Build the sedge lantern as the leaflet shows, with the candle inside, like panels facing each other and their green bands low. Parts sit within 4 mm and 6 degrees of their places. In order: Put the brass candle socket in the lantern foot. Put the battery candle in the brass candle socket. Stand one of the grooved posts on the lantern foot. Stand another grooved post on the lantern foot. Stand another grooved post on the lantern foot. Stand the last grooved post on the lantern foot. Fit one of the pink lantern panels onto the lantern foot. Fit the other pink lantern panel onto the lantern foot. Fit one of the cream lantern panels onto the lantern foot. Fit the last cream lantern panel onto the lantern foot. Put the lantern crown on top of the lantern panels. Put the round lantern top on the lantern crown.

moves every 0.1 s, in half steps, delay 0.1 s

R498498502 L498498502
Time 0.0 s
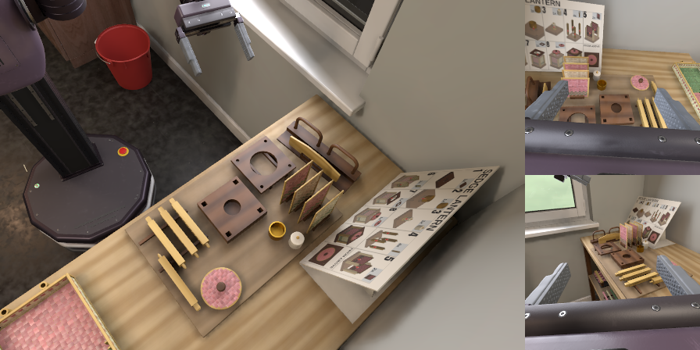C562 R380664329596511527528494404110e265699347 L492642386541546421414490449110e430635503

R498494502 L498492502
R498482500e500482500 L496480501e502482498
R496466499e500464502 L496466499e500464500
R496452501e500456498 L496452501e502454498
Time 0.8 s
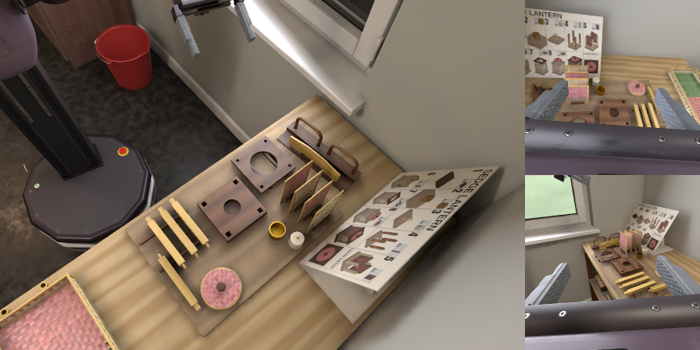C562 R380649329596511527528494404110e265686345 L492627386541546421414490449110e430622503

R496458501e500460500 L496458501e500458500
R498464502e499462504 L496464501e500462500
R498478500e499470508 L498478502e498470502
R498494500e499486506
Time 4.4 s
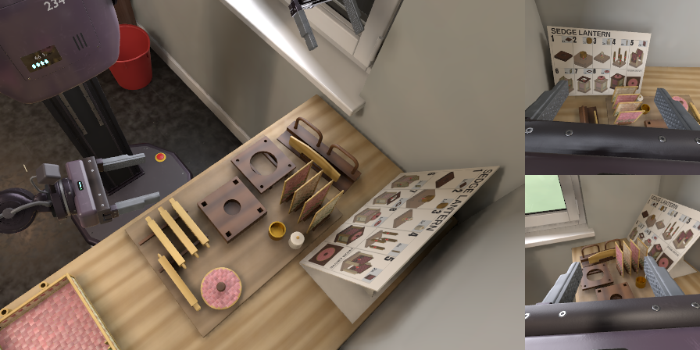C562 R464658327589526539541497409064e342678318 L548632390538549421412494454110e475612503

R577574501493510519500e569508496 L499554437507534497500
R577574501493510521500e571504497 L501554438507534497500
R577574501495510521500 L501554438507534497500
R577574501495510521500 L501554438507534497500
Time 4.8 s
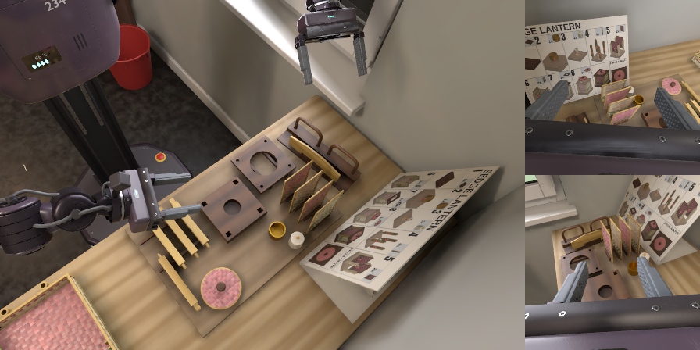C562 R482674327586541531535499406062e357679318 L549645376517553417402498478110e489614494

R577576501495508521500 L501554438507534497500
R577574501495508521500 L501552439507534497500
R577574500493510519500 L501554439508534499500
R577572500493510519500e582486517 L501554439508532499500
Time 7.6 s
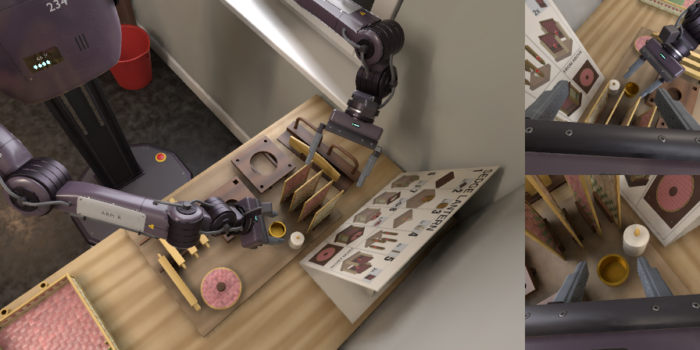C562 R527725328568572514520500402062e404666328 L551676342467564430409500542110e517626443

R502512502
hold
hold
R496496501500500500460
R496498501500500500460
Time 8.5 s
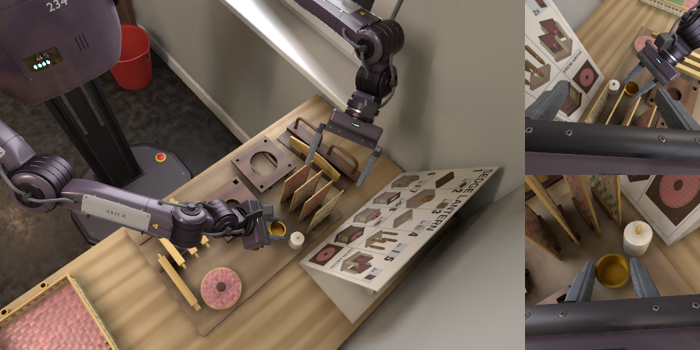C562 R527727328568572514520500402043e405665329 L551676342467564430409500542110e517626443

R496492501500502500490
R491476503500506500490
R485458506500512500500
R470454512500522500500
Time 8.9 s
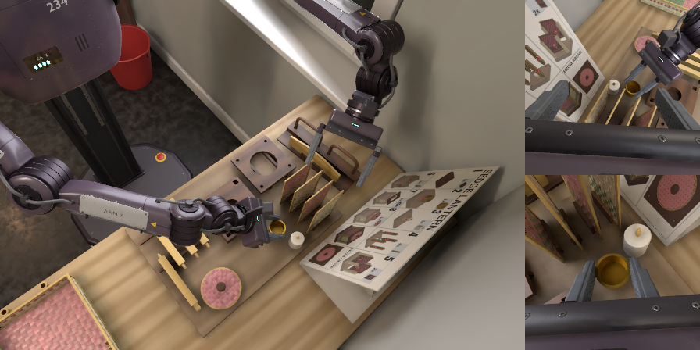C562 R526722329569572511516500401042e401668328 L551676342467564430409500542110e517626443

R459456518500532500500
R454460521500536500500
R457462520498538500500
R457472520498538500500
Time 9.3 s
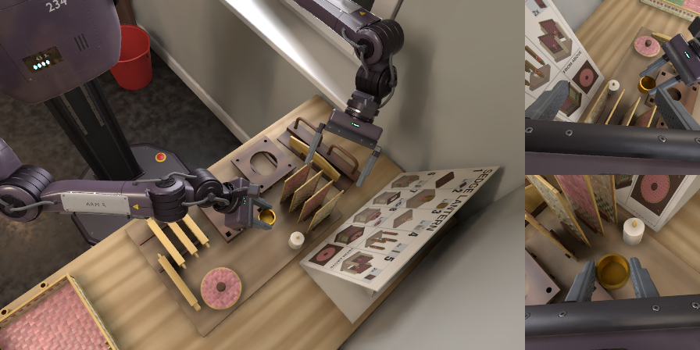C562 R517713333569572492490500401042e390676328 L551676343467564430409500542110e517626443

R456480522500538500500 L496498499
R455488519500536500500
R455496519500536500500
R452506521500538500500
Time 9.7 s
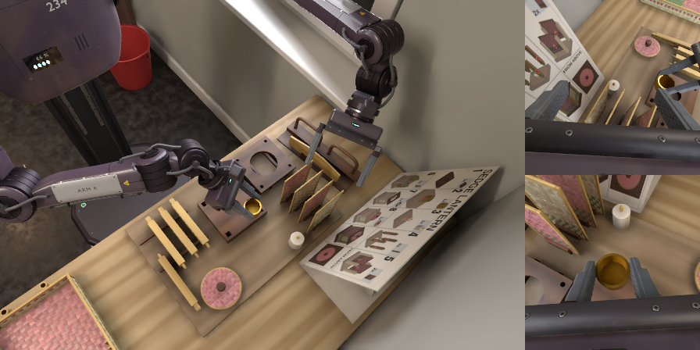C562 R508711337564572474462500407042e385679328 L551676342467564430409500542110e517626443

R452512521500538500500
R457514518498534500500
R463516515498528500500
R474522510500518500500
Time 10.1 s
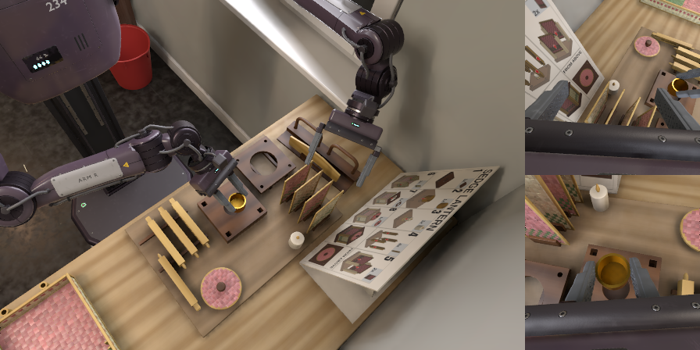C562 R499714341556571458440500420042e386676325 L551676342467564430409500542110e517626443

R485528506500508500500
R493518503
hold
hold
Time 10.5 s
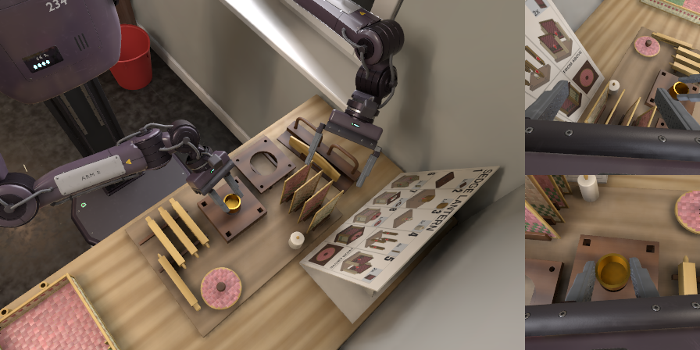C562 R497718342554571456437500422042e387676325 L551676342467564430409500542110e517626443

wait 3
R498502500500502500500
R498506500
R498506502
R496506501
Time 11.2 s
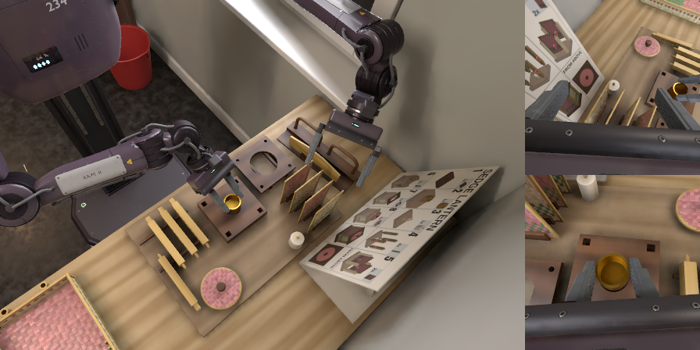C562 R498719342554572455436499423042e387676325 L551676342467564430409500542110e517626443

R496508501
R496508499
R498508500
R498508500
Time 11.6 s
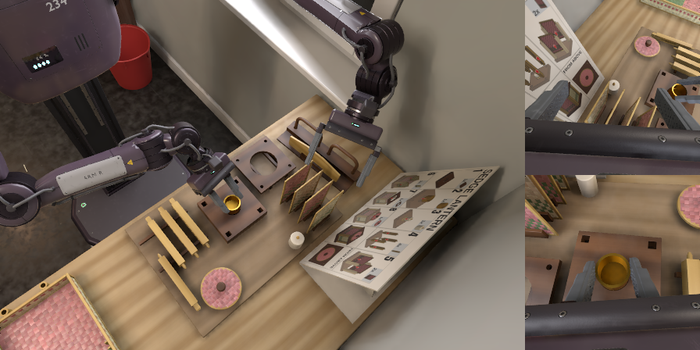C562 R497721342554572455436500423042e387676325 L551676342467564430409500542110e517626443

R498508502
R496508501
R496510499
R498510500
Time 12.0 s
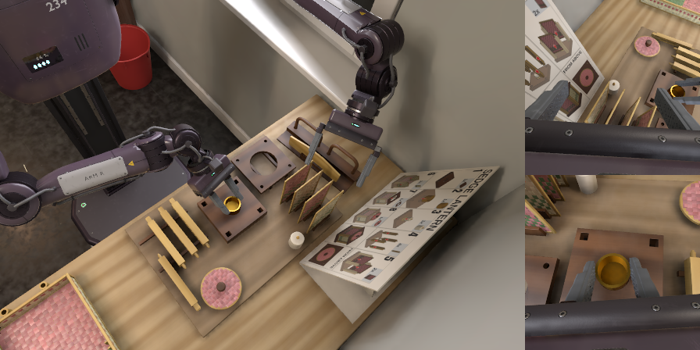C562 R497724342554572455436499423042e387676325 L551676342467564430409500542110e517626443

R498508500
R498506502500500500515
R496504501
hold
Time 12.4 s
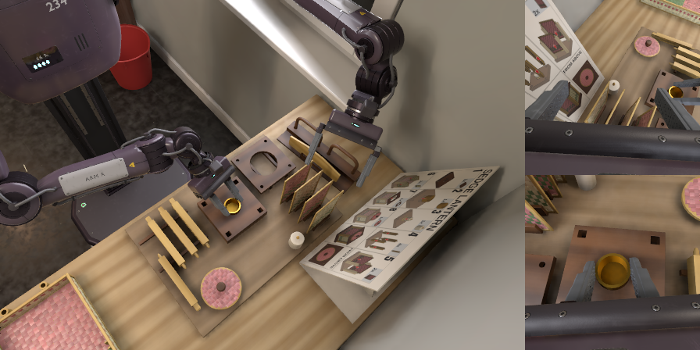C562 R498725342554572455436500423042e388676325 L551676342467564430409500542110e517626443

hold
hold
hold
R498500500500500500500
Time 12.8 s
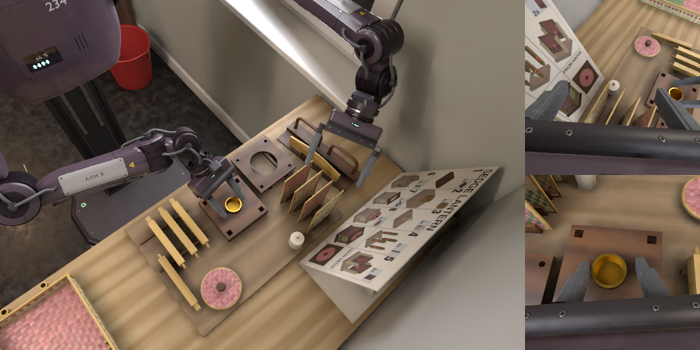C562 R497725342554571455436500423057e388676325 L551676342467564430409500542110e517626442

hold
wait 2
R498476500500498500500
R507454497500494500497
R535454481500482498500
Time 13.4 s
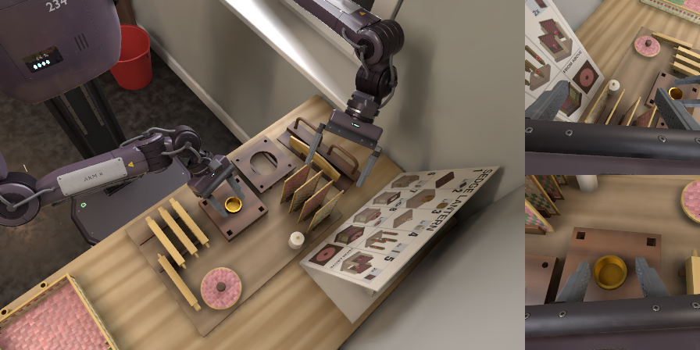C562 R498721342555571457438500422057e387676325 L551676342467564430409500542110e517626443

R564466465498470498500e508506515
R578472455498466498506
R582476452500464498500
R584476452501464496500
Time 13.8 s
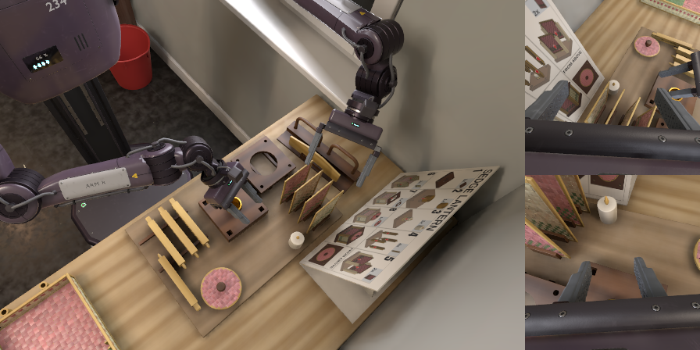C562 R514715333564571470458500409053e391675327 L551676342467564430409500542110e517626443

R582476454499464496500
R575478459498466498500
R566484465500470498500
R546502479500480498500
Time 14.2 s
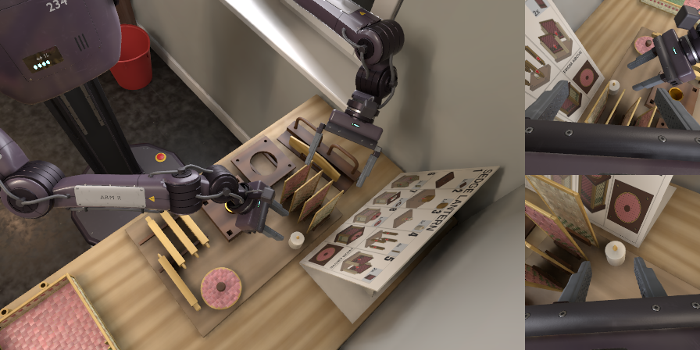C562 R532711323571570487482500402053e403666327 L551676342467564430409500542110e517626443

R524516489500492498500
R509512495500498498500
R500502498
hold
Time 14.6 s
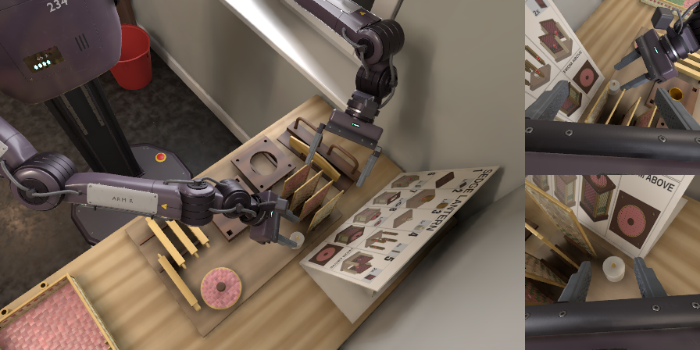C562 R535714322572569490486500401053e407662329 L551676342467564430409500542110e517626443

hold
hold
hold
R504512501
R510526500500498500500
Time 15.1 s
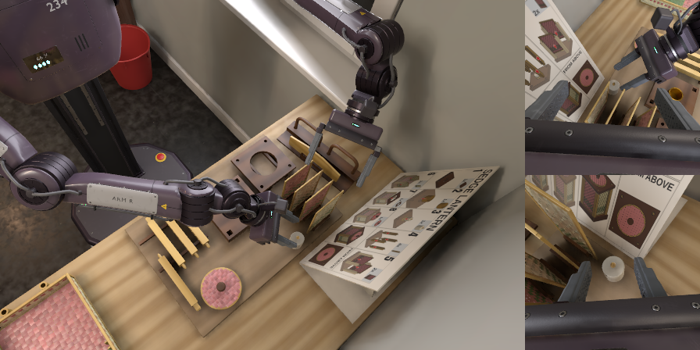C562 R536715321572569490486500401053e408662330 L551676342467564430409500542110e517626443

R512530500
R510528500
R504518501
R498506502
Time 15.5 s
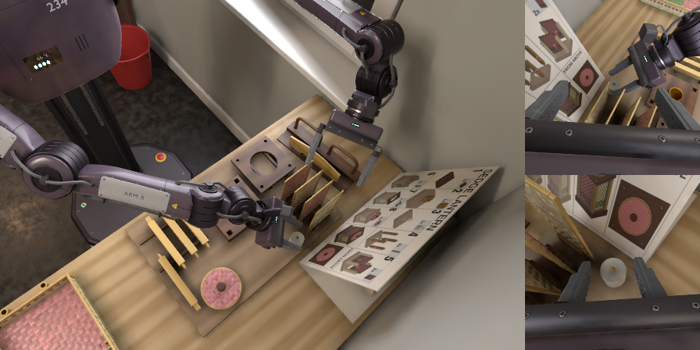C562 R539722321571569491487500401053e413659335 L551676342467564430409500542110e517626443

hold
hold
hold
hold
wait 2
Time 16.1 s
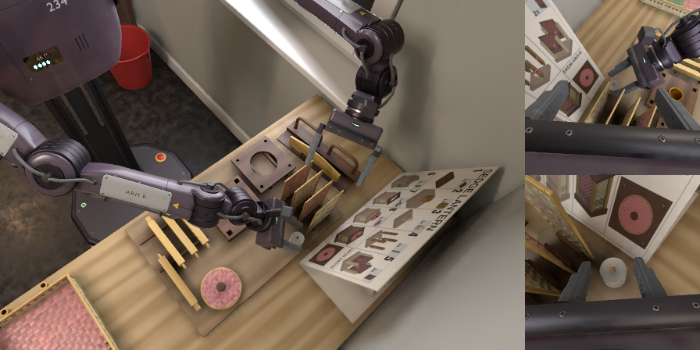C562 R539722321571569490487500401053e413659335 L551676342467564430409500542110e517626443

R491494503
hold
hold
R494498501
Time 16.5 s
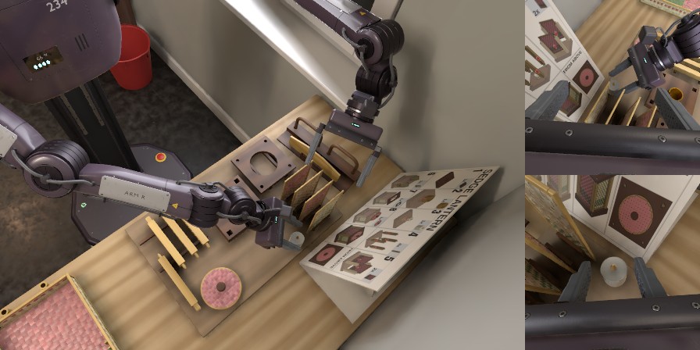C562 R539722321572569490487500401053e413659334 L551676342467564430409500542110e517626443

hold
R496498501500500498500
R496502499499500494500
R498508500500500488500
R498508498498500486500
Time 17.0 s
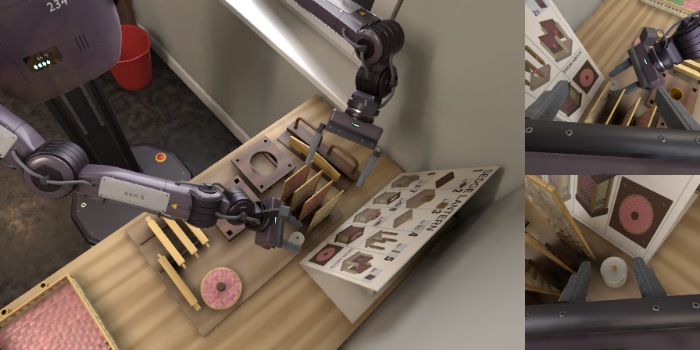C562 R539723321575566490487500401053e412661334 L551676342467564430409500542110e517626443

R498506498498500488500
hold
R496498501
hold
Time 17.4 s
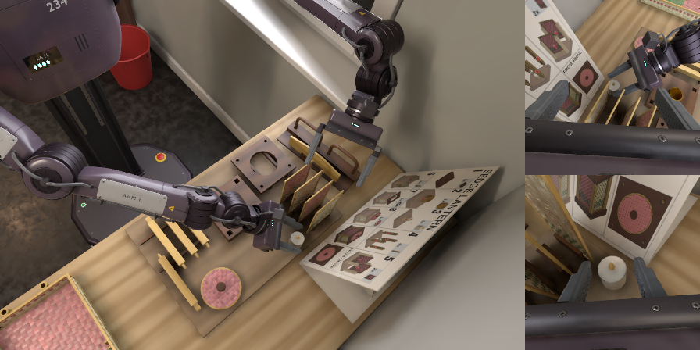C562 R540725321578562490487500401053e410663335 L551676342467564430409500542110e517626443

R496496501500500500460
R496496501500500500460
R494496501500500498460
hold
R494498501500500500460
R496496501500500500465
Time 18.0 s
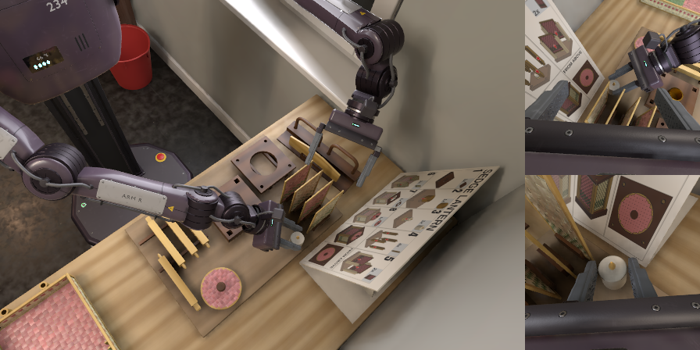C562 R539725321578561490487500401034e410663335 L551676342467564430409500542110e517626443

hold
hold
R491486505500502500500
R480466509500506500500e475520490
R461456516500514500500
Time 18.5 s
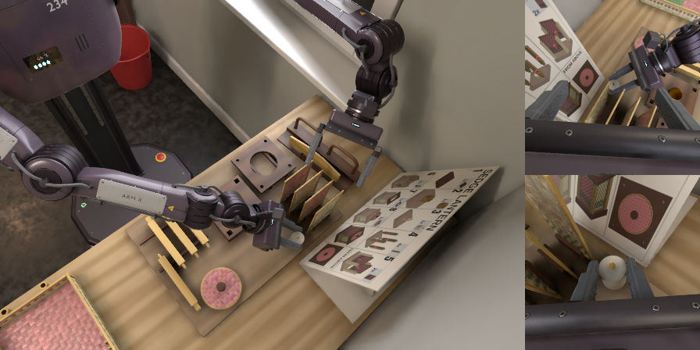C562 R539723322578562489486500401034e407666333 L551676342467564430409500542110e517626443

R439456527500522500500
R424460537498528500500
R415464542498532500500
R410468547500536500500
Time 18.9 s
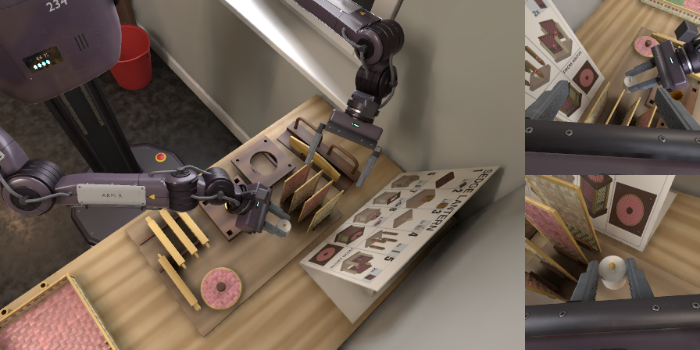C562 R525713328575561475469500405034e392675329 L551675342467564430409500542110e517626443

R408476549500538500500
R408486549500536500500
R413496543500534500500
R428504536500528500500
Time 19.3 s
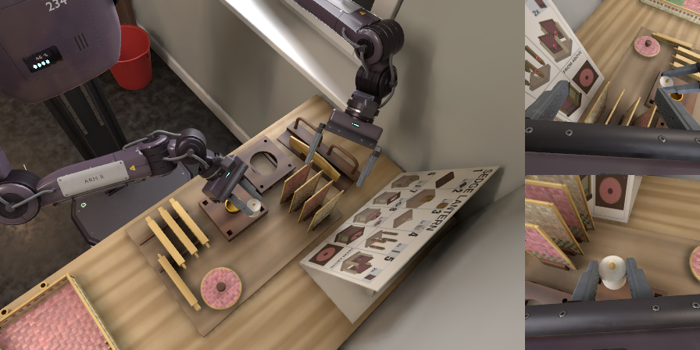C562 R506709339566562457445500416034e388674324 L551676342467564430409500542110e517626443

R455518519500518500500e516490498
R478524509500510500500
R491516503
hold
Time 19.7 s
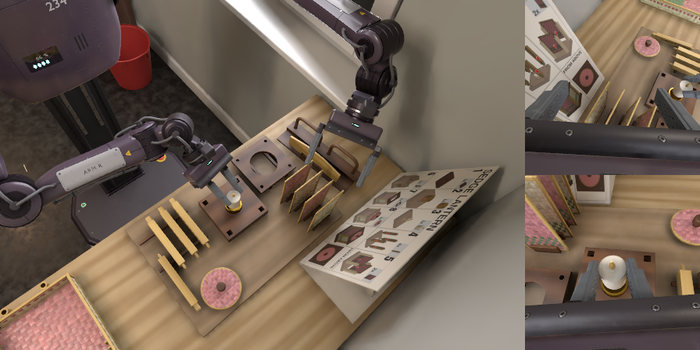C562 R498713343560562450436501424034e390673323 L551676342467564430409500542110e517626443

hold
hold
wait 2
R500500500
hold
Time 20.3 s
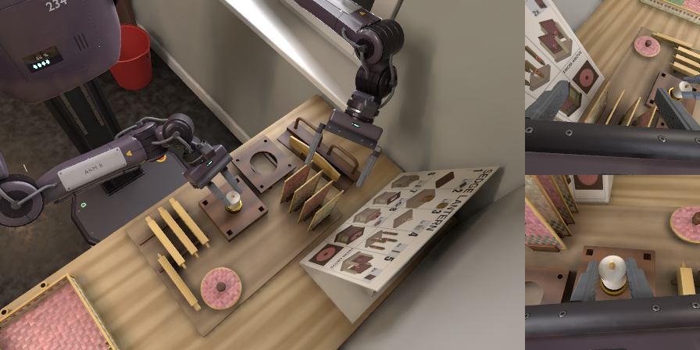C562 R498713343560562450436501424034e390673323 L551676342467564430409500542110e517626443

hold
hold
R498500502
R498504502
R496504501500500502500
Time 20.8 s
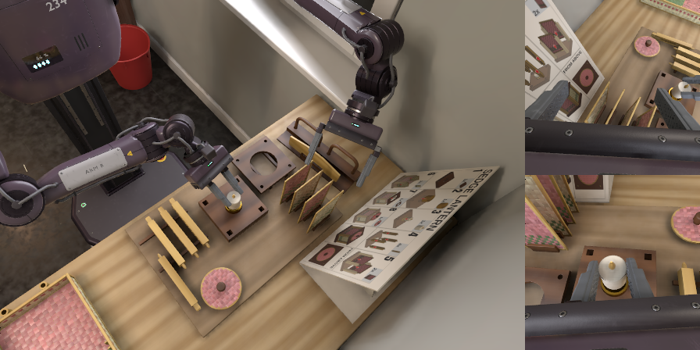C562 R498714343560562449436501424034e390673323 L551676342467564430409500542110e517626443

R496504501
R498506502
R498508502
R496506501
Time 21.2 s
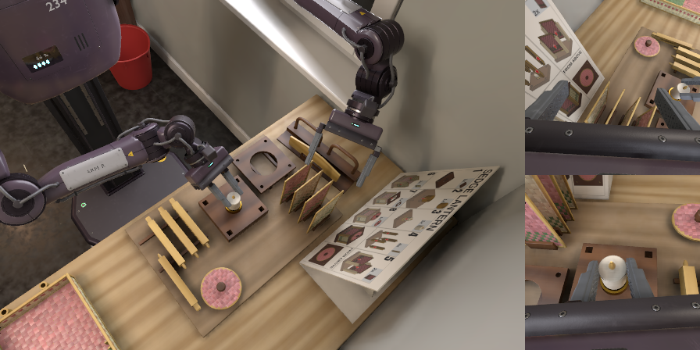C562 R498716343560562449436500424034e390673324 L551676342467564430409500542110e517626443

R496506501
R496508499
R498508500
R498508500
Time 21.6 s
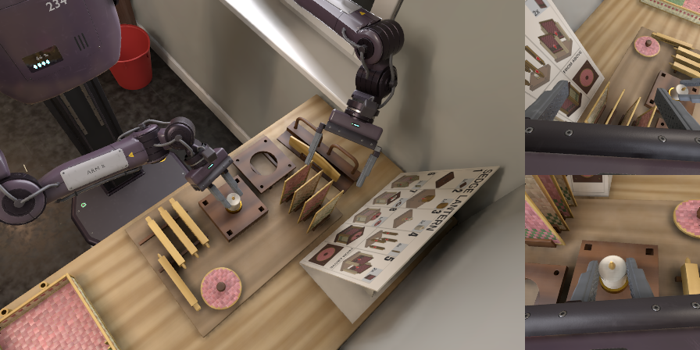C562 R498718343560562449435500424034e390674324 L551676342467564430409500542110e517626443

R498508502
R496508501
R496508501
R496508499
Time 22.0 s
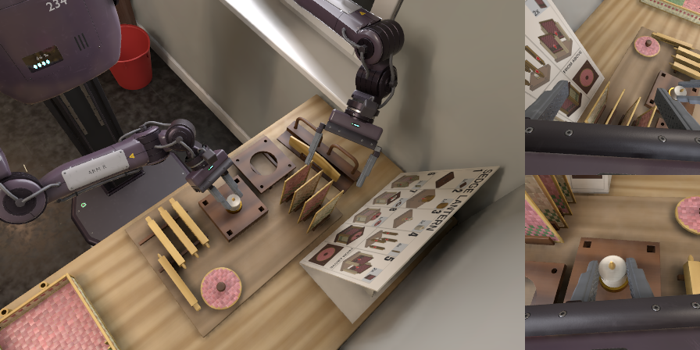C562 R498720343560562449436500424034e390674325 L551676342467564430409500542110e517626443

R498508500
R498508500
R496508501500500500516
R496506501
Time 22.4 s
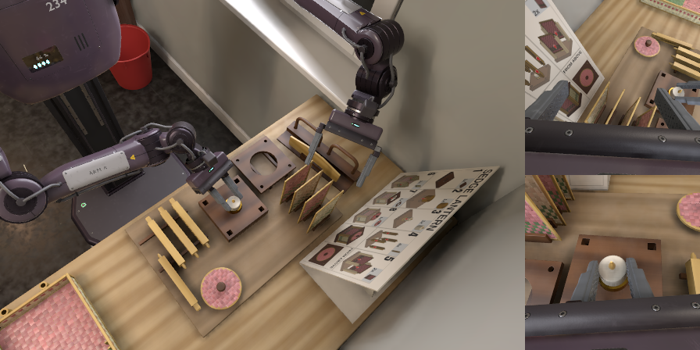C562 R498722343560562449435500424034e390675326 L551676342467564430409500542110e517626443

hold
hold
hold
hold
